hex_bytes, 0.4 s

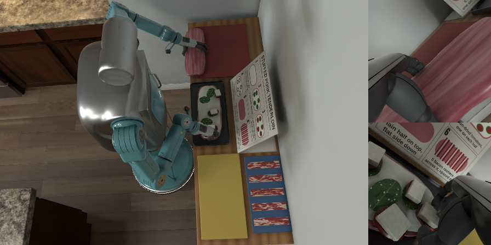R -23 1479 538, 0 100 0, 98 0 -19, 26, tips 16 18 107, 17 76 108, 6 43 74. L -74 1505 1064, 28 96 -3, -96 28 5, 96, tips 16 21 118, 22 -111 121, 2 -106 122. Base. Camera 2367, -9 92 38, 100 9 0

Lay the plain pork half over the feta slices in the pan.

800800837800800800B87800800800800800800800800800800800800800800800000800800800800800800800800800800800800
